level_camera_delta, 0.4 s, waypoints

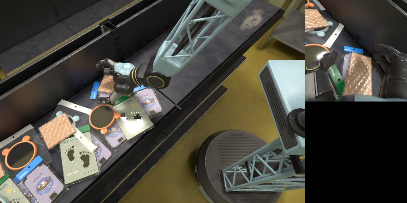R -207 603 430, -79 57 24, 8 -29 95, 107, tips 0 -67 176, 30 64 178, 0 64 178, -30 64 178. Camera 670, -2 87 50, 100 2 0

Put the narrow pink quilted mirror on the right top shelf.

R512498522488499502501t500500500i500501500m500501500r500501500
